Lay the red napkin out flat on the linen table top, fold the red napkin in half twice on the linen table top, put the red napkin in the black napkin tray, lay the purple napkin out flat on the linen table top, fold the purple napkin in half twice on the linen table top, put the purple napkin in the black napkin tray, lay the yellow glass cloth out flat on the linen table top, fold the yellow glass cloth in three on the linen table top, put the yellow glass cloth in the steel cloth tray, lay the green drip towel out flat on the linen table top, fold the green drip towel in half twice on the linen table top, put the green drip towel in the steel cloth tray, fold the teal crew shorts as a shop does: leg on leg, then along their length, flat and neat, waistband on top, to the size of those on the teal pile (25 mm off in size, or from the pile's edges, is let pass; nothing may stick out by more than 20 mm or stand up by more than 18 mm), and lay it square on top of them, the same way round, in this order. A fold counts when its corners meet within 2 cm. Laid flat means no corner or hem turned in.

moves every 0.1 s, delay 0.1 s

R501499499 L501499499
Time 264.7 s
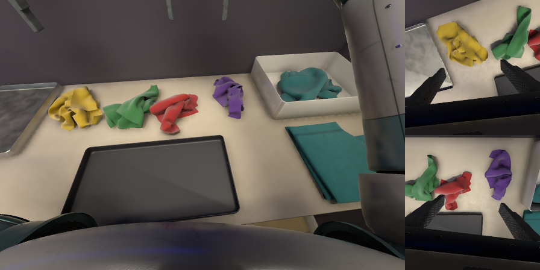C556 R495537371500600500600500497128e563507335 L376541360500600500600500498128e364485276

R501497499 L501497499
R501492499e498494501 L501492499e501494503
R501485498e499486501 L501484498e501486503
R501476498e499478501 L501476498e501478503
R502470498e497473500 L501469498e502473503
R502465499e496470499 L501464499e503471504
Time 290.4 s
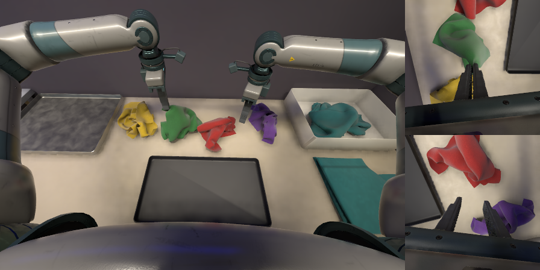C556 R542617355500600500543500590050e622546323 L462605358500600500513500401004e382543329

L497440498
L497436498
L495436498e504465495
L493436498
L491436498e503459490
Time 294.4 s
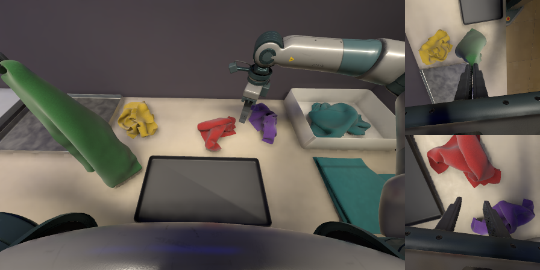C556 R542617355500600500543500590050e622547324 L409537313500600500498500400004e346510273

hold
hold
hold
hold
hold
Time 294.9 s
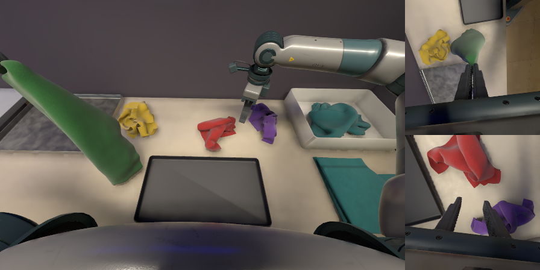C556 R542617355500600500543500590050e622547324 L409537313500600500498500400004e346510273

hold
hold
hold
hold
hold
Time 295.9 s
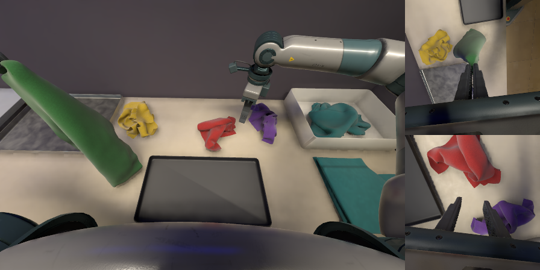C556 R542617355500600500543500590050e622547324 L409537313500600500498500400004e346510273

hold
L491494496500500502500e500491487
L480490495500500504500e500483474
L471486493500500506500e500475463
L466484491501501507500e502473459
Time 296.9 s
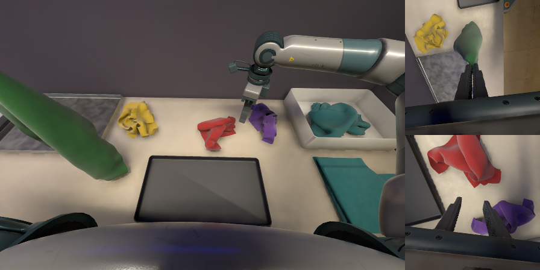C556 R543617355500600500543500590050e622547324 L395531311491600501497500400004e347500257

hold
hold
hold
hold
L502499499
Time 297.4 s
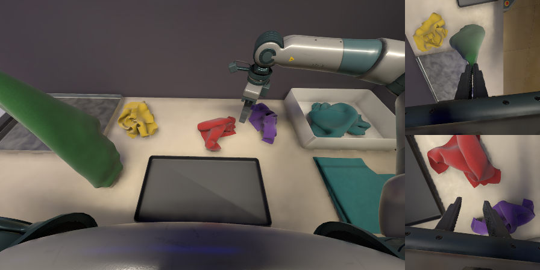C556 R542617355500600500543500590050e622546324 L395531311490599501497500400004e347500256

hold
hold
L502499498
hold
hold
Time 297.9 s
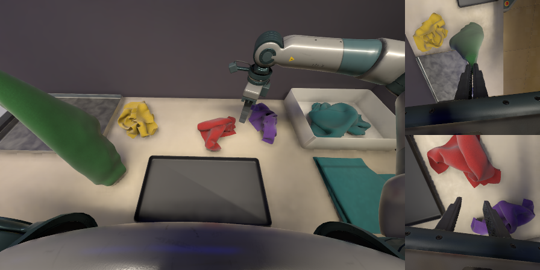C556 R542617355500600500543500590050e622546324 L395531311490599500497500400004e347500256

hold
hold
hold
hold
hold
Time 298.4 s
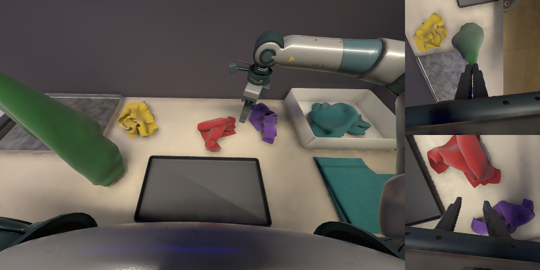C556 R542617355500600500543500590050e622546324 L395531311490599500497500400004e347500256

hold
hold
hold
hold
hold
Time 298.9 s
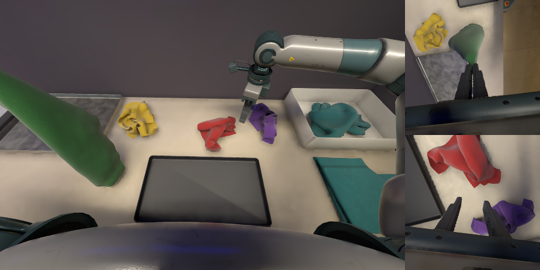C556 R543617355500600500543500590050e622546324 L395531311490599501497500400004e347500256

hold
hold
hold
hold
hold
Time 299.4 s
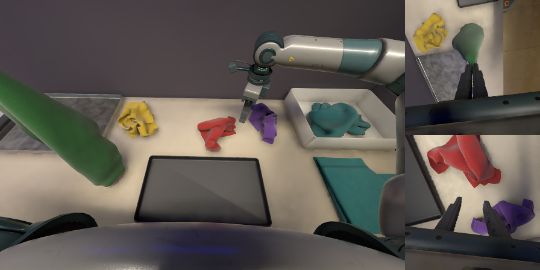C556 R543617355500600500543500590050e622546324 L395531311490599501497500400004e347500256

hold
hold
hold
hold
hold
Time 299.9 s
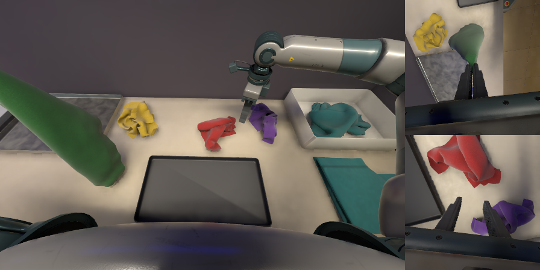C556 R542617355500600500543500590050e622546324 L395531311490599500497500400004e347500256

hold
hold
hold
hold
hold
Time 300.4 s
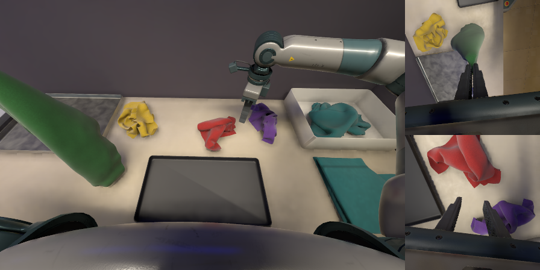C556 R542617355500600500543500590050e622546324 L395531311490599500497500400004e347500256

hold
hold
hold
R501499499 L501498499
R501495499e499494501 L501494499e501493500
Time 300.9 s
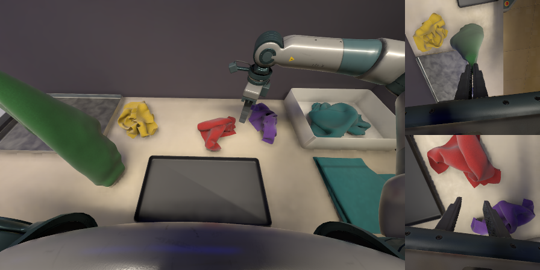C556 R542617355500600500543500590050e622546324 L395531311490599500497500400004e347500256

R501488499e499487501 L501487499e501485500
R501478499e499478501 L501478498e501476500
R501470499e499472501 L501470498e502471501
R501465499e499469500 L501465498e503468502
R501467499e499470501 L501466499e503469502
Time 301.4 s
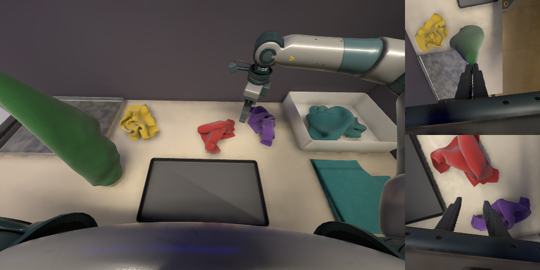C556 R543616355500600500543500590050e622547324 L395530311490599500497500400004e347500256

R501470499e499473501 L501469499e502471502
R501473499e499475501 L501472499e501473502
R501476499e499477501 L501476499e500475502
R500484499e499482501 L501483498e499480502
hold
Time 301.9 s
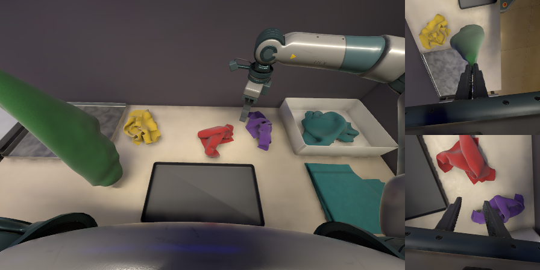C556 R543615355500600500543500590050e622546324 L395529311490599501497500400004e348499256

hold
R501499499
hold
hold
R501498498
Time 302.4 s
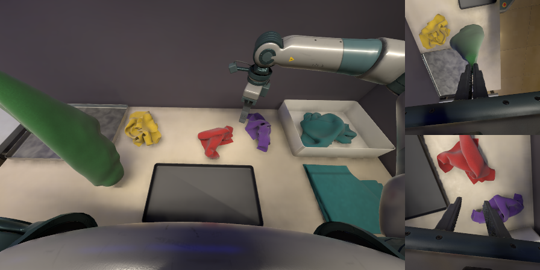C556 R543617355500600500543500590050e622546324 L395531311490599500497500400004e347499256

hold
hold
hold
hold
L502499499
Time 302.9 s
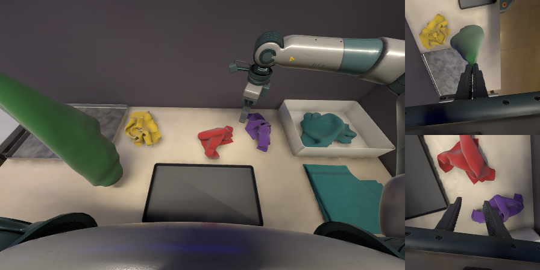C556 R543617355500600500543500590050e622546324 L395531311490599501497500400004e347499256

hold
hold
hold
hold
hold
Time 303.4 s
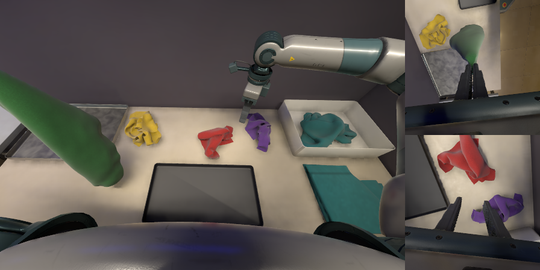C556 R543617355500600500543500590050e622546324 L395531311490599501497500400004e347499256

hold
L502500500500496500500
L503501501500492499500e501500506
L506502504501486499500e501501510
L507503506501481499500e501503514
L508504507501478499500e501504515
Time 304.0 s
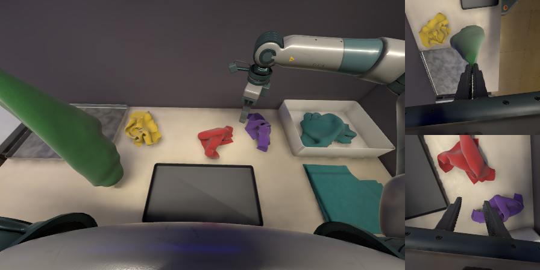C556 R543617355500600500543500590050e622546324 L396532312491600500505500400004e347499257

L508505507501477499500e501505516
L508505507501476499500e501506515
L508505506501476498500e500506515
L508505506502476498500
L508505505502476498500e501503510
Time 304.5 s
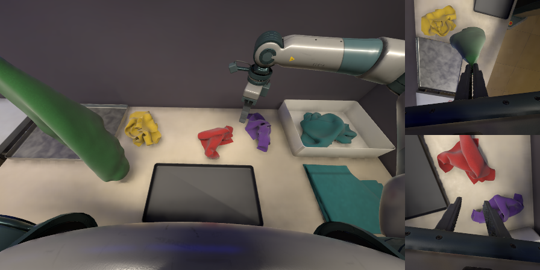C556 R543617355500600500543500590050e622546324 L399534315492600498537501407004e347501263

L507505505501476499500
L507505505501476499500
L508505505501476499500
L508505504501477499500
L508505503502477499500
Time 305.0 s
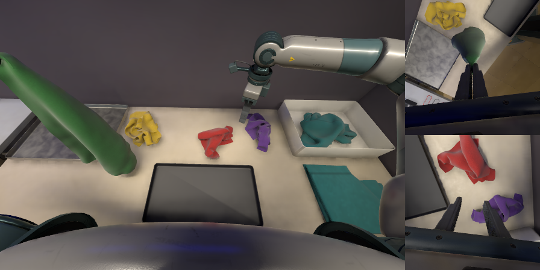C556 R543617355500600500543500590050e622546324 L401537318495600498566502425004e348502265

L507505503502476498500e500503506
L507505503502476498500
L507505502501476498500
L507505502501477499500
L507505501501477499500
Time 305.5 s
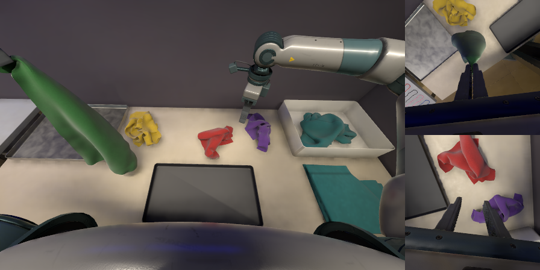C556 R543617355500600500543500590050e622546324 L404539320497600498587502451004e348503266

L506505501501476499500
L506505501501476499500e499506505
L505505500501476498500
L505506500501476499500
L505505499501476499500
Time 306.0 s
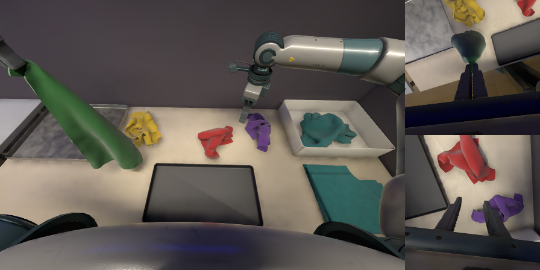C556 R543617355500600500543500590050e622546324 L406542321499600499599501483004e348503267

L506505498501476500500
L506504498501477500500
L506504498500477500500e500503505
L505503497500476499500
L505503497500476499500
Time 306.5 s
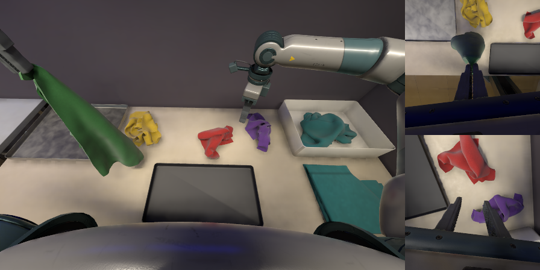C556 R543617355500600500543500590050e622546324 L408544321500600500599500517004e348503267

L505503497500476500500
L505503496500476500500
L505504496500476500500e501499503
L505504496500477500500e499503505
L505505496500477500500
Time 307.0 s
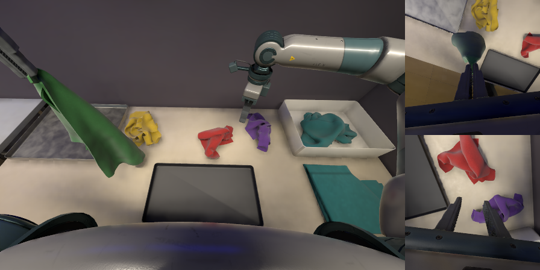C556 R543617355500600500543500590050e622546324 L410546320500600500587500549004e348504267

L504505496500476500500
L504505495500476500500
L504505494500476500500
L504506493500477500500e499504501
L503507494500477500500
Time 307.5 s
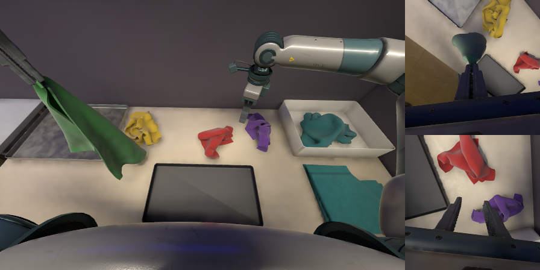C556 R543617355500600500543500590050e622546324 L411549319500600500566500575004e347505268

L502509494500476500500e497508503
L502510493500476500500
L501514491500477498500
L499519488499478496500e488523494
L493529481499481492500
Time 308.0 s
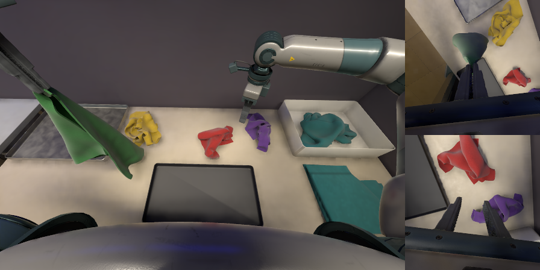C556 R543617355500600500543500590050e622546324 L412553316501600500537500593004e346508267

L486540476499484490500
L479548474499487488500
L474551475498489489500
L470551479498492491500
L467551483499495493500
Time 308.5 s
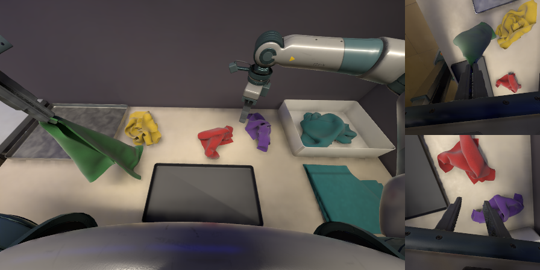C556 R543617355500600500543500590050e622546324 L406569308515599500515498599004e335532257

L464550487500498495500
L461549490500499496500e499561457
L459547492500500496500e503548457
L456546492500500496500e505534454
L455545493500500496500e505523454
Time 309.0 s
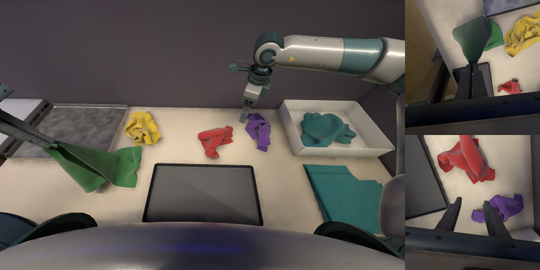C556 R543617355500600500543500590050e622546324 L390591303525597499511498599004e333562239

L453544494500500497500
L452543494500500497500e505506463
L451542495500500497500
L451542495500500497500
L451541496501500497500
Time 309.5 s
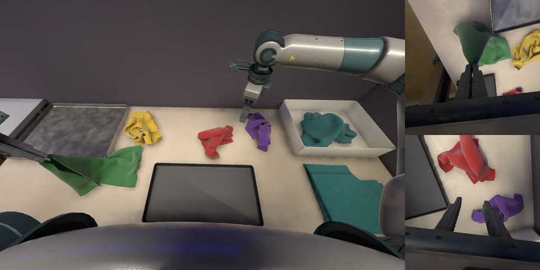C556 R543616355500600500543500590050e622546324 L371609301531595498511498599004e336568221

L451541496e504506487
L451541496501500499500
L451541495
L450542495e500502501
L449541496
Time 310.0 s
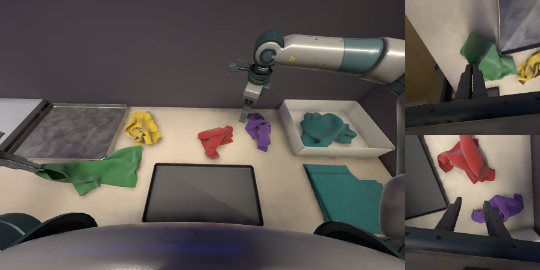C556 R543617355500600500543500590050e622546324 L351627299536593499511497599004e337571215

L448541497
L448540498e496497516
L448540498
L447539498
L447538499
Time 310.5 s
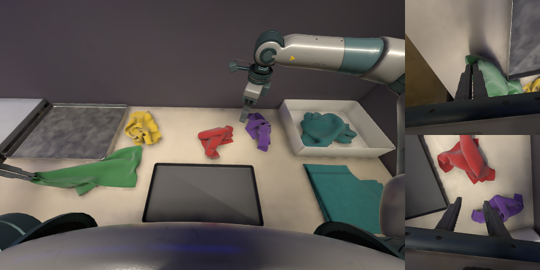C556 R543616355500600500543500590050e622546324 L330644297536593499511497599004e336570219

L446537499e491475545
L447535498e491465558
L453528498500499502500
L462520499
L474512500
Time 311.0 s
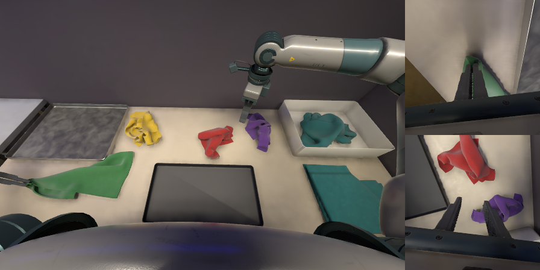C556 R543617355500600500543500590050e622546324 L309661296537593499511497599004e333561238

hold
hold
hold
L501499499500500501500
hold
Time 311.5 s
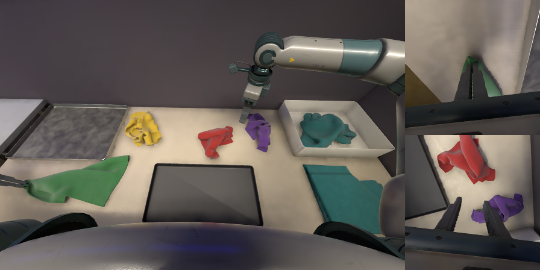C556 R543617355500600500543500590050e622546324 L302665296535594499510497599004e333557248

hold
hold
hold
L501498499501500500521
hold
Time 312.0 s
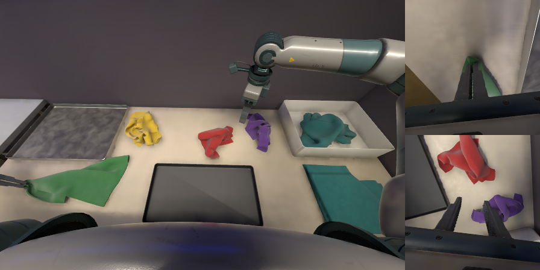C556 R543617355500600500543500590050e622546324 L302665296535594499511497599004e333557248

hold
hold
L502498499500500500525
hold
hold
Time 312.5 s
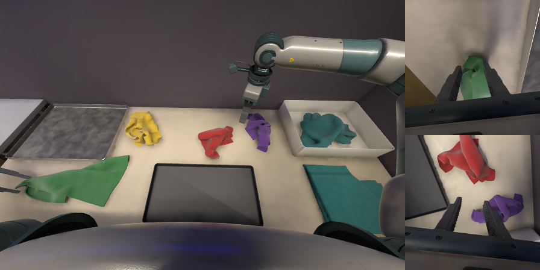C556 R543617355500600500543500590050e622546324 L302665296535594499511497599050e333557248

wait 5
L502497500
hold
hold
hold
L499488500
L497477501
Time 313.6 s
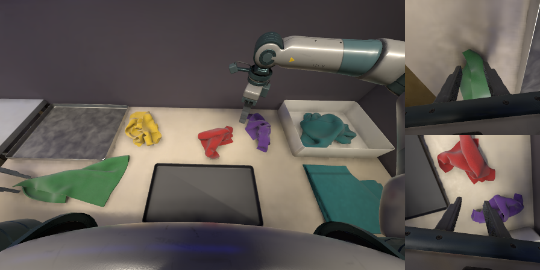C556 R543617355500600500543500590050e622546324 L302665296535594499511497599050e333557248

L495461504
L495450505500501501500
L497446508502507502500
Re498500500 L500448508503514503500e499495489
L503452509505519503500
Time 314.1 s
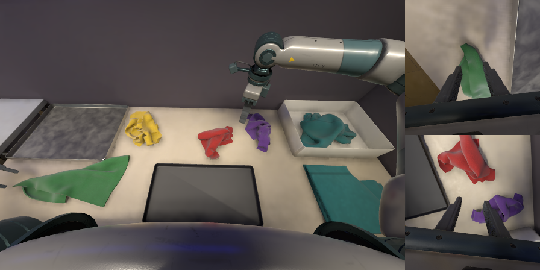C556 R543617355500600500543500590050e622546324 L300650299534594499513496599050e333558241

L507455509505521503500
L511456510506521503500
L514457510506522503500
L518459510506522503500
L521462509505522503500
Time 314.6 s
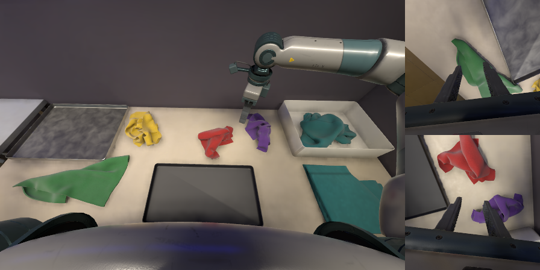C556 R543618355500600500543500590050e622546324 L303632303529596498540490591050e333556236

L525465510505521504500
L529467511506521504500
L533470511506521503500
L537472510506521503500
L541476511506522503500
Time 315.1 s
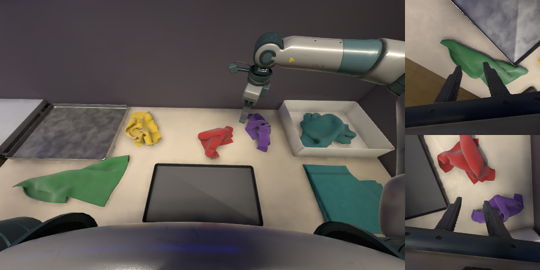C556 R543618355500600500543500590050e622546324 L313618308522597498566486574050e333557232

L544480511505521503500
L541485509504518502500
L534490507504514501500
L522494503
L512497501501504500500
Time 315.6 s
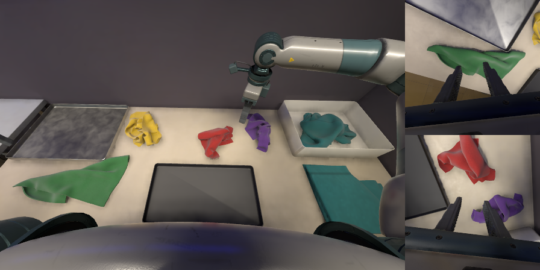C556 R543618355500600500543500590050e622546324 L328610312517598499585486551050e333556230

hold
hold
hold
R500504500500501500503 L508498503501504500500e500503506
R499510500500501500496 L516498508501508501500
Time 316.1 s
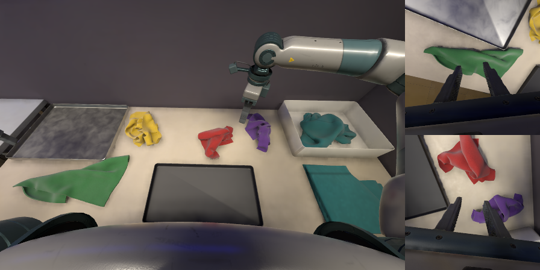C556 R543617355500600500543500590050e622546324 L331610313517598499586485548050e333556230

R498518502 L526498515502514503500
R497523503501501500496 L534499520502518504500
R496527504501502500500 L539499523502521504500
R496528503501502500497 L541499523502523504500
R496527503500502500500 L541499522502523504500
